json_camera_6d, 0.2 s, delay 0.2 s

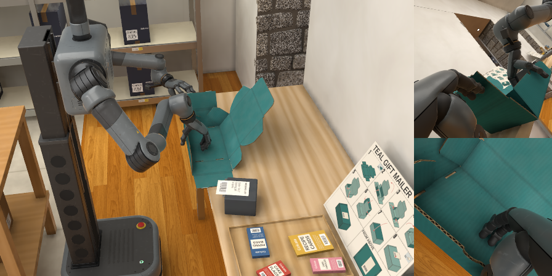R -57 22 2045, -26 82 52, 94 8 34, 68, tips 17 3 123, 27 88 124, 6 87 124, -16 83 121. L -106 -161 2222, 49 87 -7, -42 30 86, 96, tips 17 12 122, 29 -105 124, 6 -106 125, -18 -104 121. Base. Camera 2021, -3 -82 -57
{"right": {"position": [-0.057, 0.022, 2.045], "rotation": [-0.231, -0.573, 0.786, 0.938, 0.084, 0.337], "gripper": 0.068, "thumb": [0.017, 0.003, 0.123], "index": [0.027, 0.088, 0.124], "middle": [0.006, 0.087, 0.124], "ring": [-0.016, 0.083, 0.121]}, "left": {"position": [-0.106, -0.161, 2.222], "rotation": [-0.769, 0.386, -0.510, -0.417, 0.303, 0.857], "gripper": 0.096, "thumb": [0.017, 0.012, 0.122], "index": [0.029, -0.105, 0.124], "middle": [0.006, -0.106, 0.125], "ring": [-0.018, -0.104, 0.121]}, "base": [0.000, 0.000, 0.000]}

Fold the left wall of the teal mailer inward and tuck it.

{"right": {"position": [-0.063, 0.037, 2.050], "rotation": [-0.235, -0.563, 0.792, 0.921, 0.132, 0.367], "gripper": 0.069, "thumb": [0.017, 0.004, 0.124], "index": [0.027, 0.087, 0.125], "middle": [0.006, 0.088, 0.124], "ring": [-0.016, 0.083, 0.121]}, "left": {"position": [-0.098, -0.158, 2.183], "rotation": [-0.840, 0.329, -0.432, -0.360, 0.258, 0.897], "gripper": 0.085, "thumb": [0.017, 0.005, 0.124], "index": [0.028, -0.098, 0.125], "middle": [0.006, -0.099, 0.125], "ring": [-0.018, -0.097, 0.121]}, "base": [0.000, 0.000, 0.000]}
